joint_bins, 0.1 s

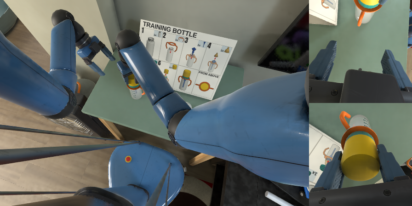R joints -51 10 90 0 -94 -1, 366 135 161, 7 8 -99, -78 63 0, 56. L joints 28 -1 100 30 -115 -114, 381 267 170, -5 -54 -84, -100 8 0, 80. Torso joints 845. Base. Camera 11 -92 764, 40 14 -90, 33 -94 0

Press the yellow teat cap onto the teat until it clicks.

128 128 129 128 127 128 118 128 128 128 128 128 128 217 128 128 128 128
